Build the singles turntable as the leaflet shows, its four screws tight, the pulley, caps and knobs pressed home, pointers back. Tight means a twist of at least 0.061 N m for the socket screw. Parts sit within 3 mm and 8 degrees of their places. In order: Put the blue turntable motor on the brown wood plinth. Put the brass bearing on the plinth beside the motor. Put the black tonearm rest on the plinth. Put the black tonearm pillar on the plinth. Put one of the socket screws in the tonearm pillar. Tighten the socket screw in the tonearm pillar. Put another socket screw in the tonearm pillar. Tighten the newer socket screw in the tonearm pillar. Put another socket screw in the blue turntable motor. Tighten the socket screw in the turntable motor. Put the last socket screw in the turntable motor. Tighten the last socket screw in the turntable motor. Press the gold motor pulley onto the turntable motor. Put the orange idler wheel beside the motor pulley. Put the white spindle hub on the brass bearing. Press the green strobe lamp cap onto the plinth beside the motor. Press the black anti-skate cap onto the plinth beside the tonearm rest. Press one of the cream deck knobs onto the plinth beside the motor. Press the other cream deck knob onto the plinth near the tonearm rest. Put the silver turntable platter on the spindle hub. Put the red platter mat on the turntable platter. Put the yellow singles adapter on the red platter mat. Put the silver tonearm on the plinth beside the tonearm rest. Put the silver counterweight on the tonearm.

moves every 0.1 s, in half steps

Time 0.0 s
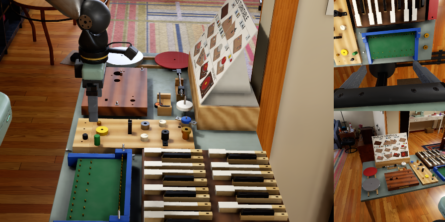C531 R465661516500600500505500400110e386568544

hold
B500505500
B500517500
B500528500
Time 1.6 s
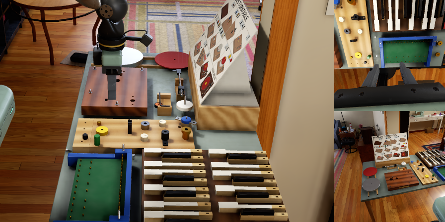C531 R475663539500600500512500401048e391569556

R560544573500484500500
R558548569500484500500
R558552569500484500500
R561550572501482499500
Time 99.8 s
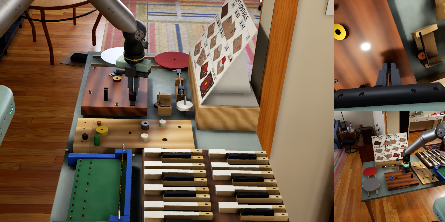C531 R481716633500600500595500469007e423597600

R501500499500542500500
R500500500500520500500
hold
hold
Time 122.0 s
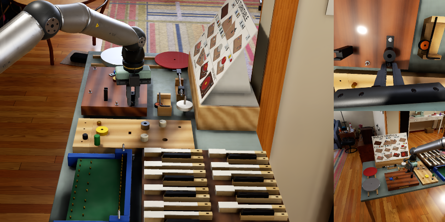C531 R482715616500600499598500519013e427621555

R506500503500386500500
R506502506500386500500
R506502506500396500500
R503500503500436500500
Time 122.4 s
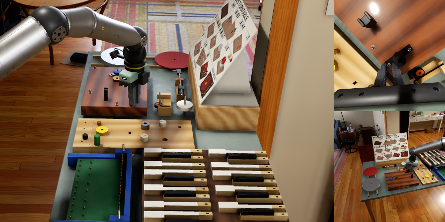C531 R483716617501600499547500588013e431623551

R500500500500476500500
R499500501
hold
R500500500500510500487
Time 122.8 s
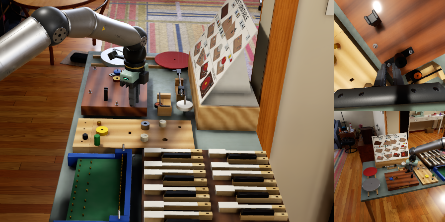C531 R483716618501600499542500591013e432623551

R499500496500550500500
R497500494500592500500
R496500496500610500500
R494500497500612500500
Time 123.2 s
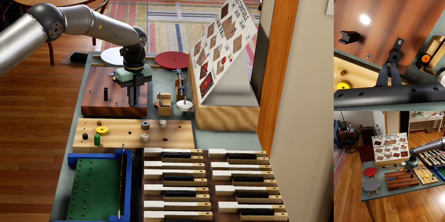C531 R482716617500600499590500543007e429622553

R493500499500614500500e472490520
R493500499500614500500
R493500501500612500500
R494500503500612500500
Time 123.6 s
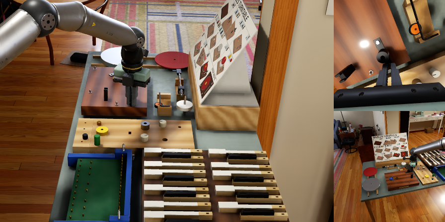C531 R481716617500600500591500460007e424620557

R493500504500614500500
R494500506500606500500
R497500503500564500500
R499500501500522500500
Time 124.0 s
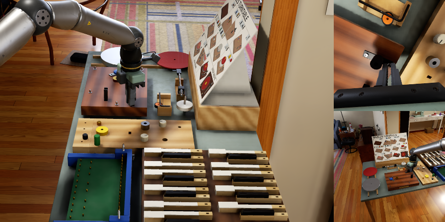C531 R480716617500600500551500414007e420621560

hold
hold
R501498499500452500514
R504498496500402500506
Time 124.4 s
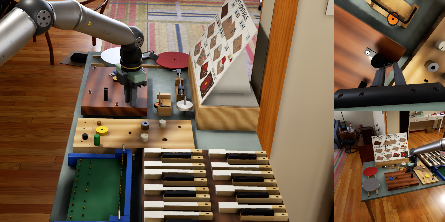C531 R480716617500600500562500422018e421620560

R506498494500386500500
R507500496500388500500
R507500499500386500500
R508500500500386500500e518506487
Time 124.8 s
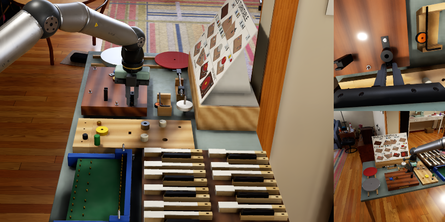C531 R481715616500600500600500497013e426620555

R507500501500388500500
R506502503500386500500
R506502503500386500500
R504500504500394500500
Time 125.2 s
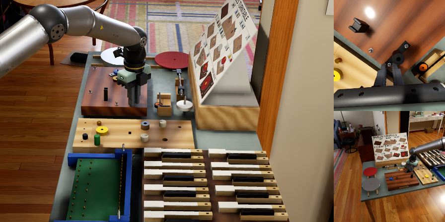C531 R483716617500600500559500581013e430622552

R504500504500434500500
R501500501
hold
hold
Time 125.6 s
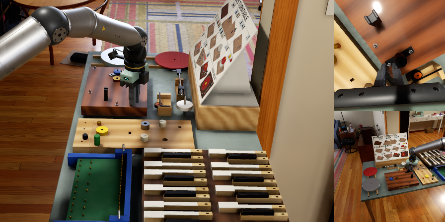C531 R483715617500600500543500590013e432623551

R497500497500548500487
R496500496500596500500
R493500496500612500500
R491498497500614500500
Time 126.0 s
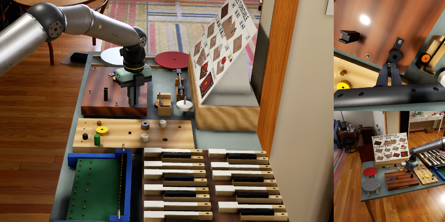C531 R482716617500600500585500553007e429621553

R493500499500614500500
R494500500500612500500
R493500501500612500500
R494500503500614500500e473502524
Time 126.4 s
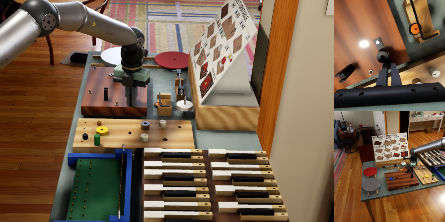C531 R481716616500600500591500460007e424620556

R494500506500614500500
R496498507500606500500
R499498504500566500500
hold
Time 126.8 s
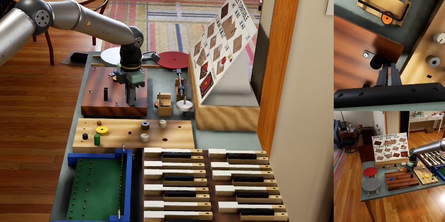C531 R480716617499600499551500414007e420621560

hold
hold
R504498499500452500515
R504498496500404500506
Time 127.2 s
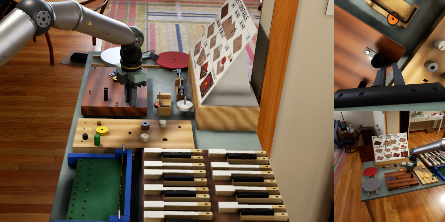C531 R480715617499600499570500429022e420621560

R507500496500386500500
R506500497500386500500
R507500499500386500500
R508500500500386500500
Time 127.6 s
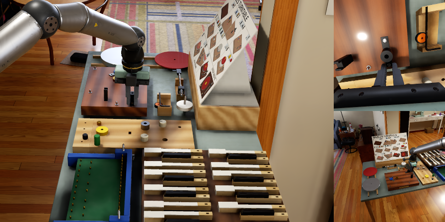C531 R482715617500600499600500508013e426621555

R507502501500386500500
R507502501500386500500
R506500503500386500500e517508489
R504500504500396500500
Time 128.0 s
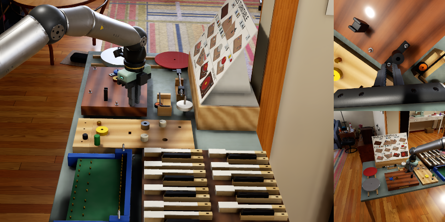C531 R483715617501600499559500581013e430622552

R501500504500436500500
R501500501500478500500
hold
hold
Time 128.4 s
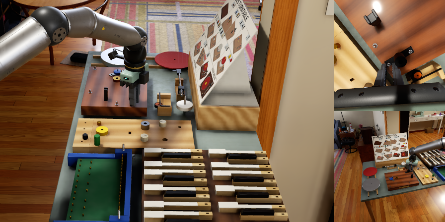C531 R483715618501600499543500590013e431623551

R497500497500548500487
R496500496500596500500
R494500497500612500500
R494500497500614500500
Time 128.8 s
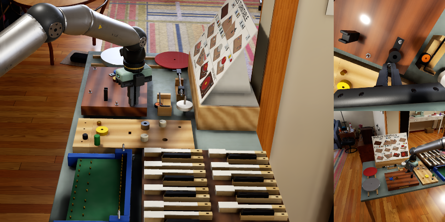C531 R482716616500600499590500544007e429622553

R493500499500614500500
R492500500500614500500
R492500503500612500500
R493500504500612500500
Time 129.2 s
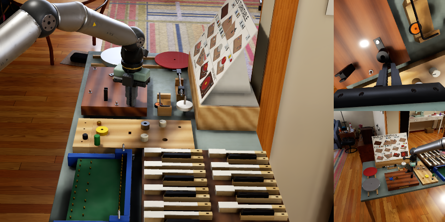C531 R481716616499600499592500460007e424620556

R494500506500614500500e473502524
R497500506500606500500
R499500504501566499500
hold
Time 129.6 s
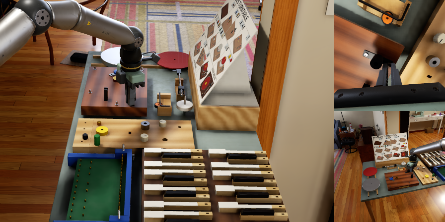C531 R480716617499600500552500415007e420621560

hold
R501500501500500500500
hold
hold
R504500499500450500514
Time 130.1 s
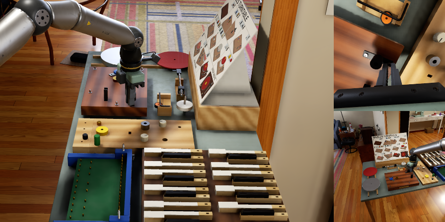C531 R480716617499600500551500414007e420621560

R507500496500402500506
R508500494500388500500
R507498496500386500500
R507500499500386500500
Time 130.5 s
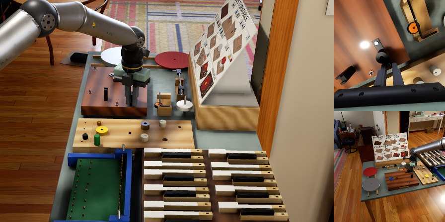C531 R481716617500600499594500465013e424620556

R507500501500386500500
R506500503500386500500
R506500503500388500500
R506502503500388500500
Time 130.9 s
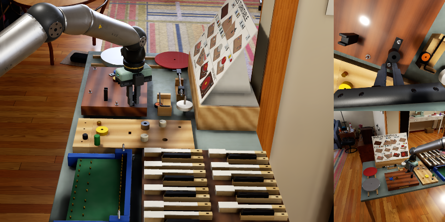C531 R482715617500600499581500558013e429622552

R504502504500394500500e513508490
R503500503500434500500
R500500503500478500500
hold
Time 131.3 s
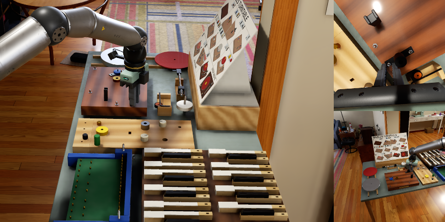C531 R483716618501600499542500591013e431623551

hold
R497500497500548500487
R496500496500596500500
R494500494501612499500
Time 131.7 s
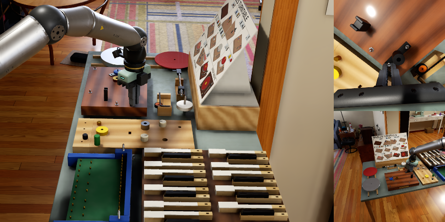C531 R483716617500600499572500570007e430623552

R494500497501614499500
R493500499500614500500
R492500500500614500500
R493500501500614500500
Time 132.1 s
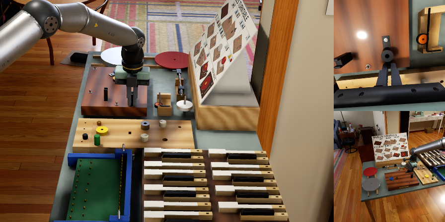C531 R481716616500600499600500491007e425620556

R494500503500614500500
R496500504500612500500
R497500506500606500500e475504520
R499500504500566500500
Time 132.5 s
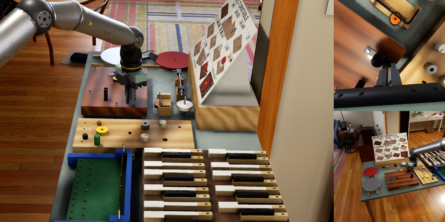C531 R480716617499600499559500419007e420621560

R501500501500522500500
hold
hold
R504500499501450499515
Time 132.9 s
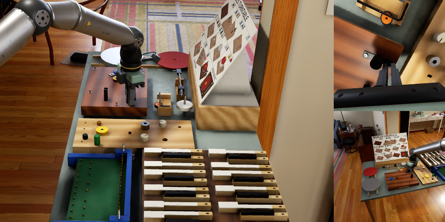C531 R480716617499600499551500414007e420621561

R507500496501402499506
R507500496500386500500
R506500497500386500500
R507500499500386500500
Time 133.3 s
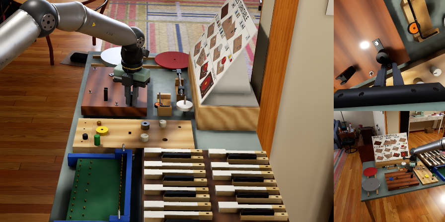C531 R481716617500600500594500466013e424620556

R510500499500386500500
R508500500500388500500
R506500500500388500500
R503500503500386500500e515508490
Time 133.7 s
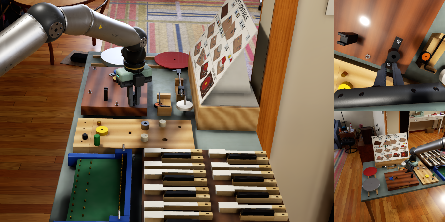C531 R483716617500600500581500558013e430622552

R503500506500394500500
R501500504500434500500
hold
R500500500
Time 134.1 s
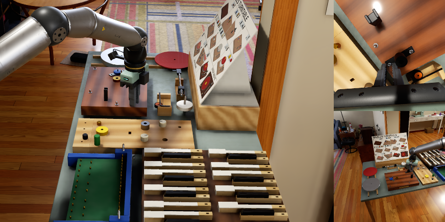C531 R483716617500600500542500591013e432623551

hold
R500500500500508500487
R499500499500548500500
R496500496500592500500
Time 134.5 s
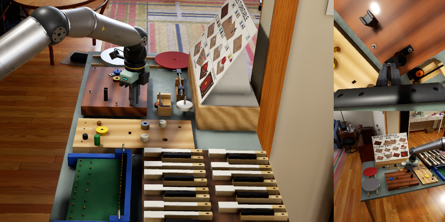C531 R483716617500600500556500583007e431623551

R493500496500610500500
R491500497500612500500
R492500500500614500500
R492500500500614500500
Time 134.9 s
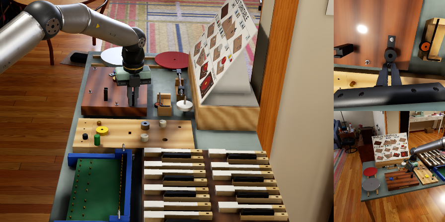C531 R482716616500600500599500512007e426620554

R492500503500612500500
R493500504500614500500
R494500506500614500500
R496500507500604500500
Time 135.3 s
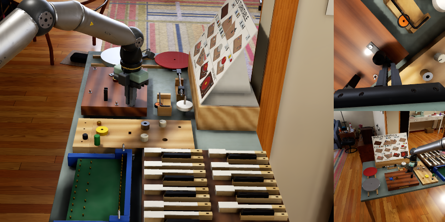C531 R480716617500600499574500432007e421620558

R497498506500564500500
R500498503500522500500
hold
hold
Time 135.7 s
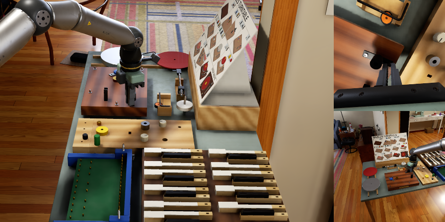C531 R480716617500600499551500414007e420621560

R504500499500452500515e503498494
R506500497500404500506
R507500496500386500500
R507500496501386501500
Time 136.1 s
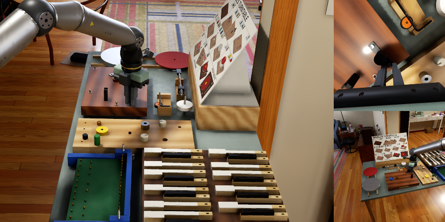C531 R480716617500600499590500455013e423620558

R508500497501386501500
R508500500500386500500
R507500501500386500500
R507502501500388500500
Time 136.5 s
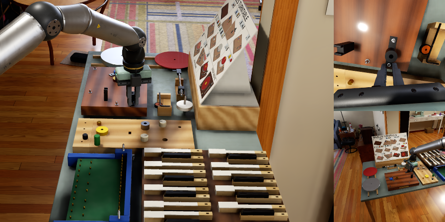C531 R482716617500600499592500540013e428622553

R507502504500388500500
R504500507501394499500
R503498503501434499500
R500498500500478500500
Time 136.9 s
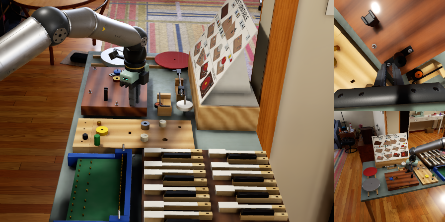C531 R483716617501600500544500590013e432623550

R500500500
hold
R500500500500508500487
R497500497500548500500
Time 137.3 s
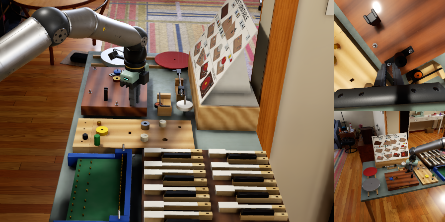C531 R483716617500600500545500590008e432623551

R496500496500592500500e479488516
R494500494500610500500
R494500497500612500500
R493500499500614500500
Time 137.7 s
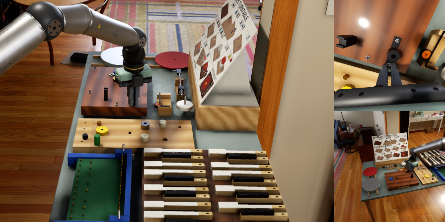C531 R482716616500600500594500533007e428621554

R493500499500614500500
R493500501500612500500
R494500503500614500500
R496500504500614500500
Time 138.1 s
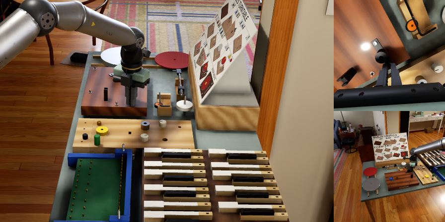C531 R480716616500600500586500450007e423620557

R497498506500606500500
R500498503500566500500
hold
R503498500
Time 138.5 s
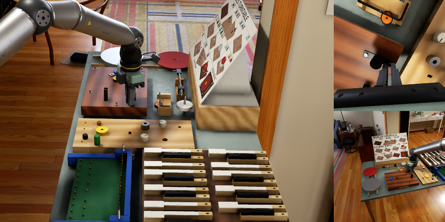C531 R480716617499600500551500414007e420620560

hold
R503498500499492499515
R504500499500452500506
R506500497500408500500e511498486
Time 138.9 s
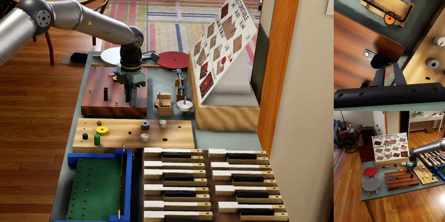C531 R480716617499600500563500423012e421620559

R507500496500388500500
R506500497500386500500
R508500497500386500500
R507500499500386500500
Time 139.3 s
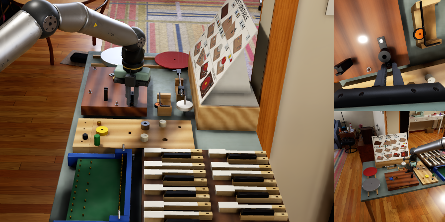C531 R482716616500600499600500497013e426621555

R506502503500388500500
R506502503500386500500
R506500503500386500500
R506500503500394500500
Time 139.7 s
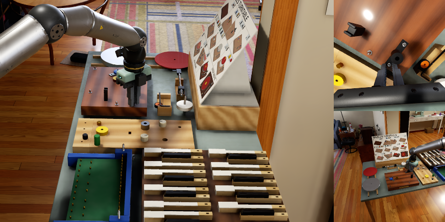C531 R483716617500600499567500575013e431623552

R503502503500436500500
R501500501500478500500
hold
R500500500
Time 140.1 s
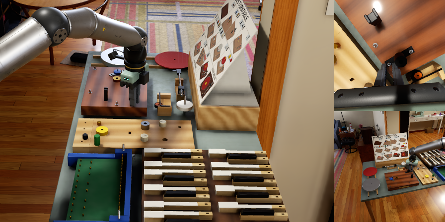C531 R483716617501600499542500591013e432624551

R500502500500508500487
R497500497500548500500
R496500496500592500500
R493500496500610500500e473486516
